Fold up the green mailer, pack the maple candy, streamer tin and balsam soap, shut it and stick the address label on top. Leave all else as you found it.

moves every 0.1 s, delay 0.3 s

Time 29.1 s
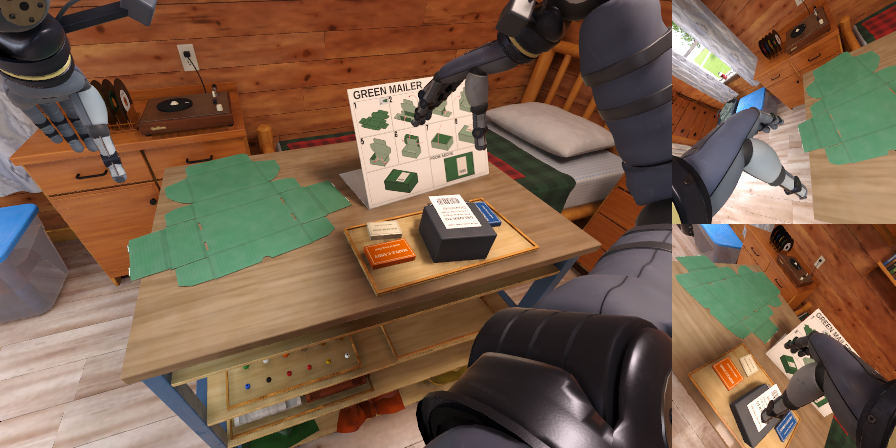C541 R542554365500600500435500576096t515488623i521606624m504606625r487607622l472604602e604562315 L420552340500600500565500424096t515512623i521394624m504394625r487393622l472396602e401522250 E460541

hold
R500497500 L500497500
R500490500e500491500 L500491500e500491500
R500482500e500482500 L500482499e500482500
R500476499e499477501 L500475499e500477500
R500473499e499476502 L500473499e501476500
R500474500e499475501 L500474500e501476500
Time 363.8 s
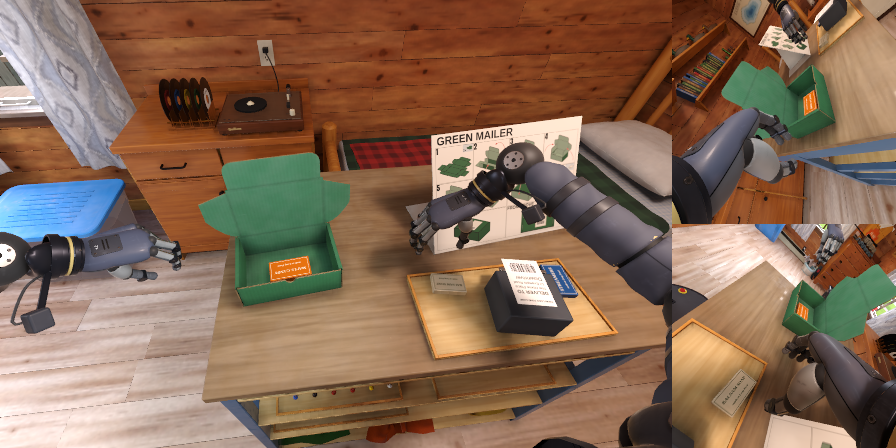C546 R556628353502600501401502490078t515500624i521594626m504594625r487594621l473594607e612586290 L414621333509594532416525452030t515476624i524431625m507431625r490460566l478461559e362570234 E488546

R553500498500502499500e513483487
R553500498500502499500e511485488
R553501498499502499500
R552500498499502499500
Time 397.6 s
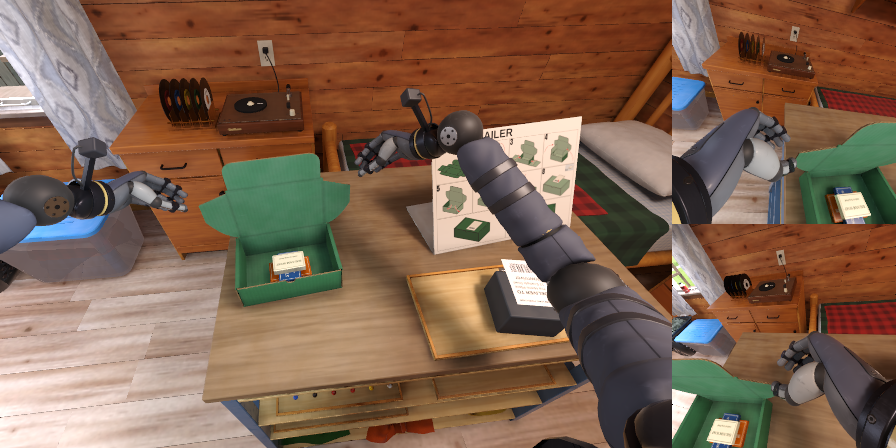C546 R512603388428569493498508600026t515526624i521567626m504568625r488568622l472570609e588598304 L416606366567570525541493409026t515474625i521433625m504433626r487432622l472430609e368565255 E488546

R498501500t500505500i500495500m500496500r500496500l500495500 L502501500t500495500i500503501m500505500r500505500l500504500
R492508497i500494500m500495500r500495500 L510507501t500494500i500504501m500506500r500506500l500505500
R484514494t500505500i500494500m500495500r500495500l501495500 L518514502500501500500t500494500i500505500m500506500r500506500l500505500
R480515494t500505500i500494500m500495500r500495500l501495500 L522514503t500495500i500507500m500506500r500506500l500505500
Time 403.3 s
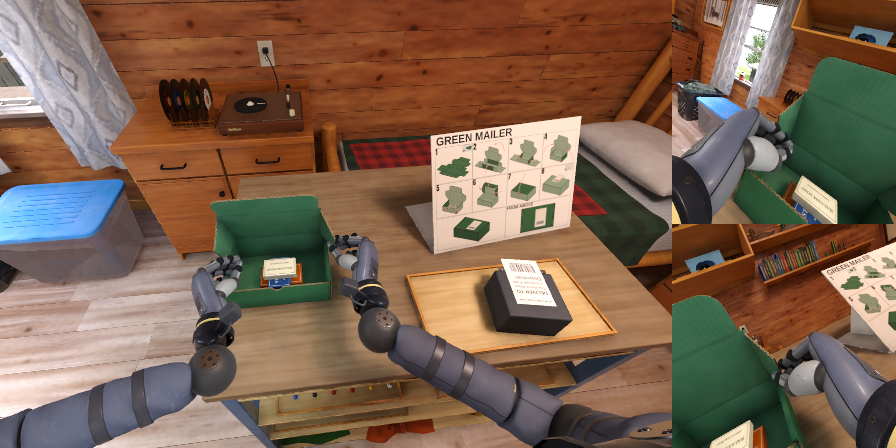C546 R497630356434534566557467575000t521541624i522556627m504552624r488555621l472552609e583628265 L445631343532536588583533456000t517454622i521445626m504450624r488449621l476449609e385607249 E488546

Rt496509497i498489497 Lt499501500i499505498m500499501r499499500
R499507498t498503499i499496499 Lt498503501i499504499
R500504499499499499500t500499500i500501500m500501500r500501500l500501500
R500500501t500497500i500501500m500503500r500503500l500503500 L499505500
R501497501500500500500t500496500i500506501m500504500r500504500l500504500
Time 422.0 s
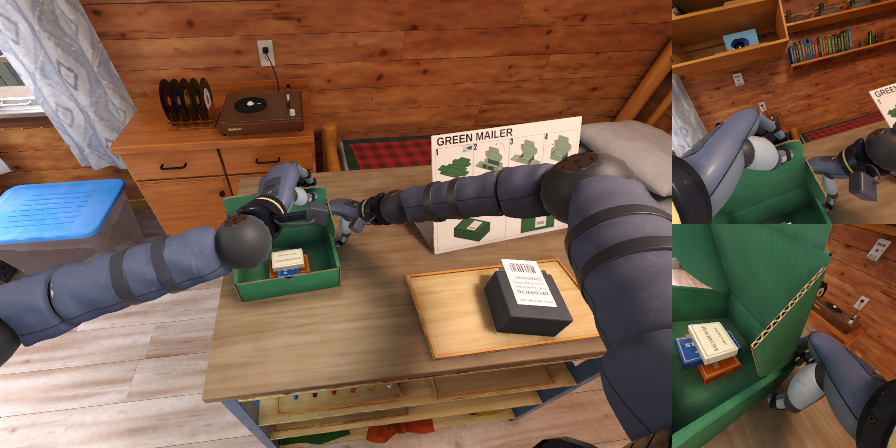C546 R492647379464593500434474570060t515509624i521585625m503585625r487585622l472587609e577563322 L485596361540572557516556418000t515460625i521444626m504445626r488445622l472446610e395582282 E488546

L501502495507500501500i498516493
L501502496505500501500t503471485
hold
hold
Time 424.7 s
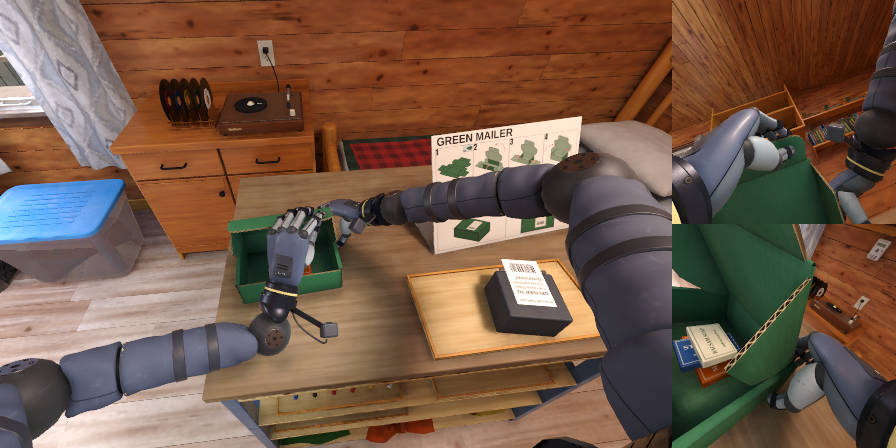C546 R492647379464593500434474570060t515509624i521585625m503585625r487585622l472587609e577563322 L487606351532505595502600494000t519456623i524443626m505446625r488447621l474446609e402604272 E488546

Ri501494501 L498514505t498477488i504521491m500511495l500502499
R499500499500499500500i502492501 L497510506
Ri502491501 Lt498477488r501506498l500503499
Ri502490500
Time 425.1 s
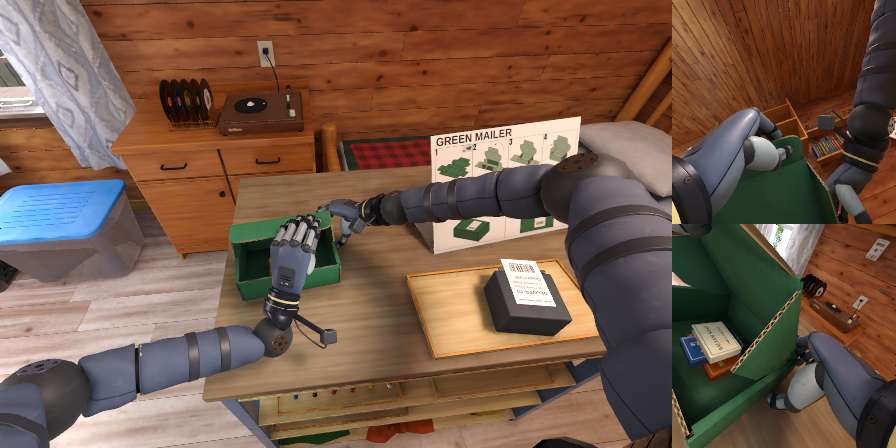C546 R492647380464593501434474571063t515509624i520590625m503585625r487585622l472587609e577563323 L488611351533496594499600505000t516455623i516443625m505444625r487446622l474445609e406607273 E488546

R499501498i502489500
Ri502488500
Ri502488500 L498506506t498480490m501510495r501506498l499503499
R499501498500498500500i502487500 L502507504498497499500t499491496i502508497m500504498r500502499l500501500
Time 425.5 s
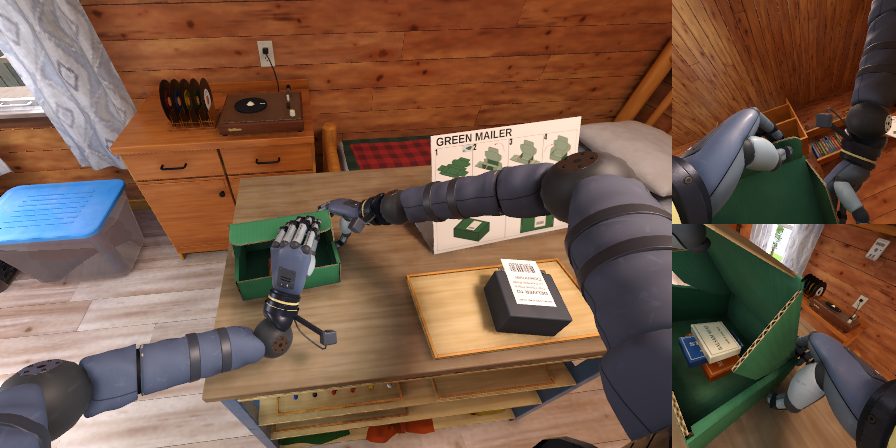C546 R492647380464593501434474571063t515509624i520589625m503585625r487585622l472587609e577563323 L488611351533496594499600505000t516455623i516444625m504444625r487445622l473445609e406607273 E488546

Ri502486500 L509508502497493499500t500501500i500499500m500499500r500499500l500499500
L514509501497491499500t500501500i499498500m500498500r500498500l500498500
R500501497500497500500i502488499 L516509500497491499500t500502500i499497500m500498500r500498500l500498500
L511511498495494499500t500504500i499497500m500497500r500497499l501498500
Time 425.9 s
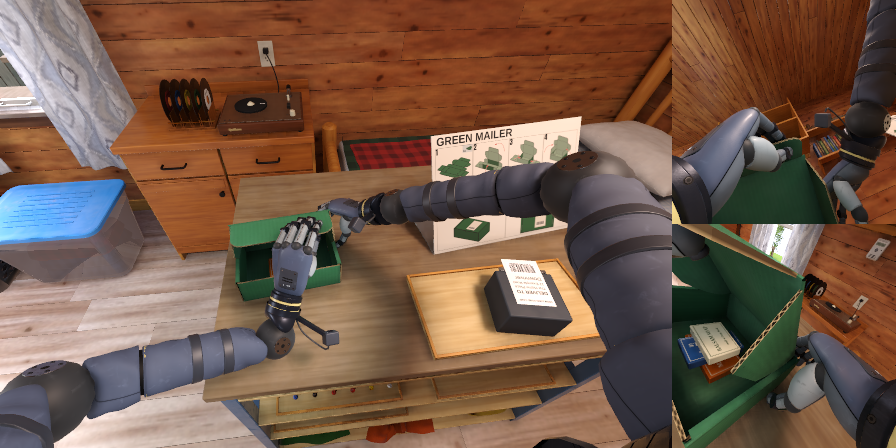C546 R492646380465594501434474571061t515509624i521587625m503585625r487585622l472587609e577563323 L489612351530496595499600504000t516456623i517443625m503444625r487444622l473444610e407608273 E488546

R500501499500498500500 L506514496492497498500t500514501i500490500m500492500r501492499l500490500
R499500499i500498500 L501515496492499498500t500522501i501486500m500485500r501482500l499479499
R499499499i500499500 L500515497492500498500t499523501i503486500m500483500r500483500l500478499
Ri499501500 L500513498492500498500i503489500m501488500r500487500l501484498
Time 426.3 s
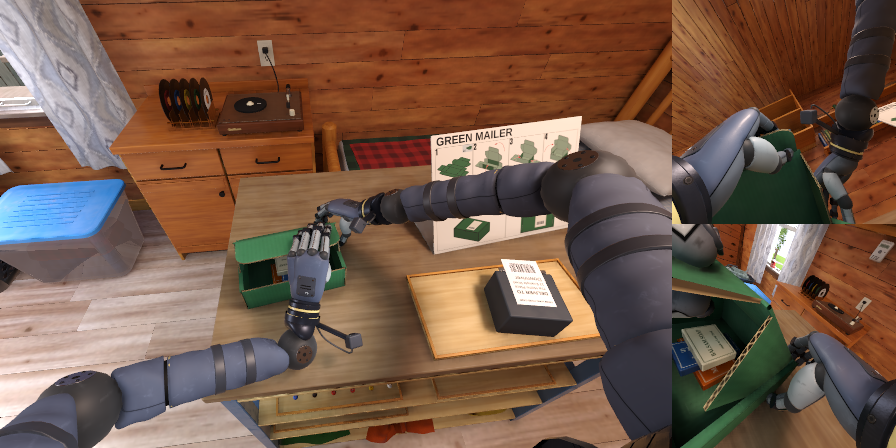C546 R492647379464593500432474569057t515509624i523578625m503585625r487585622l472587609e576563322 L493616350520502598500600498006t516460623i516439625m503439626r487441622l473441610e414613271 E487546

R500498499i499502500 L501512498492501498500i504494500r500493499l502486497
R499497500i499502501 L501511498492501497500t500503500i503497500r500497500l501489497
R499497501i500502501 L500511499492500497500l501492498e499501499
R499498500i500502500 L500512499492500498500i501500500r500501500l502498500
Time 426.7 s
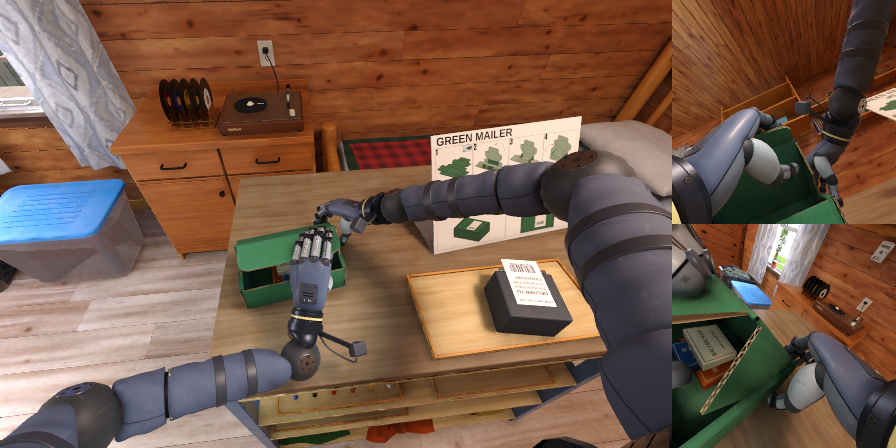C546 R492646379465593500432474569058t515509624i522579625m503585625r487585622l472587609e576563322 L494621348519512597502599488045t515483624i518423625m503422626r487422622l473418609e415615268 E488546

R500498500 L500512499492501498500m500502499r500502500l502502501
R500498500 L500512499492501498500m500503499r500503500l502503501
R500498499 L500511500492500498500i500501500l500501500
R499498499 L500511500491500498500i500502500m499504500r500504500l500502500
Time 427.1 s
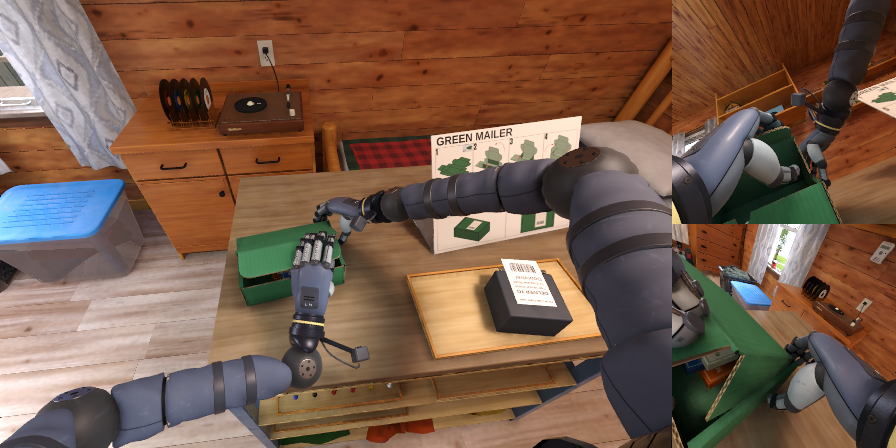C546 R492645379465594500432474569061t515509624i520585626m503585625r487585622l472587609e577561323 L494626347520523595505597476052t515486624i521419625m504418626r488418622l474408606e414616267 E488546

R499498499i502495500 L500511501491501498500l500503501
L499508501494501499500m500504500r500504500l500504501
Ri502495500 Lm500503500l500504501
Ll500505501
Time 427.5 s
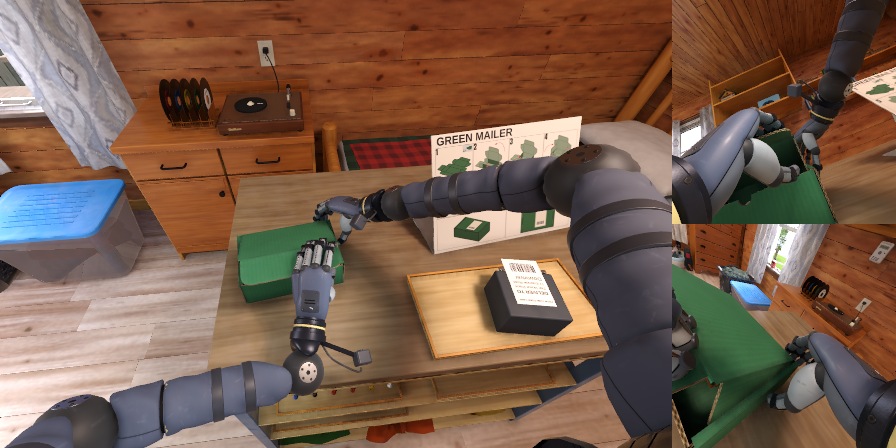C546 R492644379465594500432475569062t515509624i520587625m503585625r487585622l472587609e577561323 L494631346520533592508593465051t515486624i521421625m504420625r488419622l474411607e414618265 E488546

Lr499501499l499504501
hold
Ri500498500 Lt500498500i500503500r500501500l499504500
L499495499501501499500t500490500i500511500m500501500r500500501l499511500
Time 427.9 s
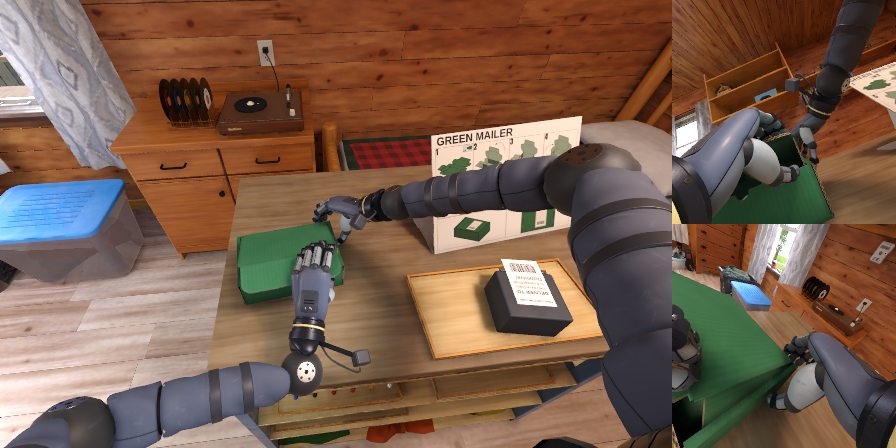C546 R492644379465594499432475569060t515509624i522584625m503585625r487585622l472587609e577560323 L494632345521536591508592462050t515486624i521421625m504421625r488421622l474416609e413618265 E488546

L497489497502502499500t500488500i500512500m501500500l500513500
R501500500500499500500 L496484495503502499500t500489500i500498500m500499500l500513500
Ri499499500 L496483494504502500500t500489500l500505500
Ri499500500 L496483494504503500500t500497499i499505499m500503500r500501499l500501500
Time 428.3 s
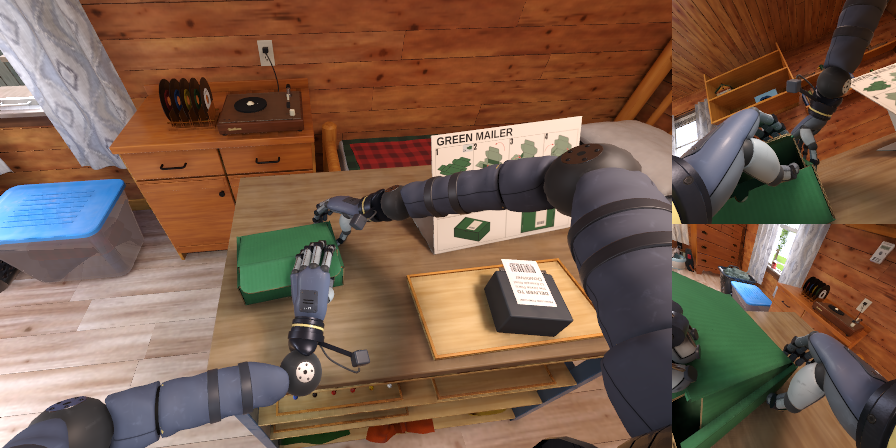C546 R492644379465593499432475569060t515509624i522583625m503585625r487585622l472587609e577560322 L494631345522535591509592462041t515480624i521427626m504422625r487421622l472425609e413617264 E488546

L497483494503503499500t501489496i499516498m500506499r500503499l500498500
L496483495503502499500t502479491i499522495m500510498r500504499l500501500e490492502
R501500500500499500500i500501500 L497483496502502499500t503475490i500518495m500510498r500504500
L498483499i500512496m500508498r500503500
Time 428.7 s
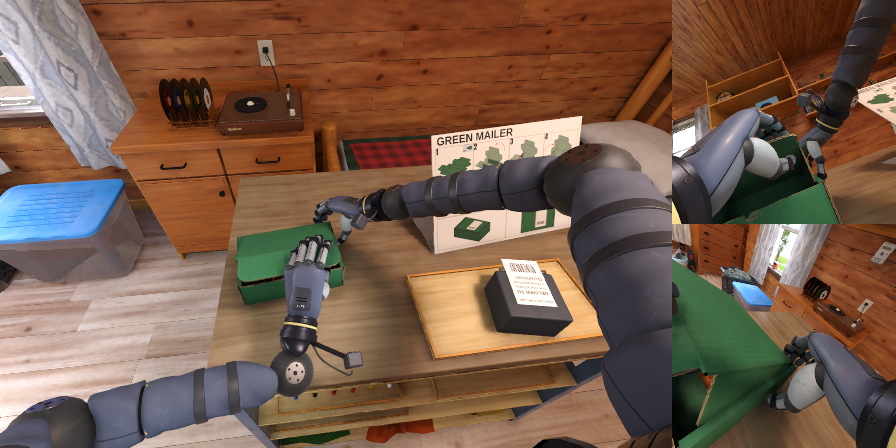C546 R492644379464593499431475568060t515509624i521583625m503585625r487585622l472587609e577560323 L492624343526531592508594467028t515470624i521430625m504423625r487422621l472432609e408616264 E488546

L499482501498501499500t502488495i500511496r500503500l500502500
Ri500501500 L499481503497501499500t501488495i499514496m500504500r500503500
R500500500 L499482504497500499500t501487494i499515495r500503500
R500500500500499500500 L498483506497500499500t502486494m500503500r500503500l500502500
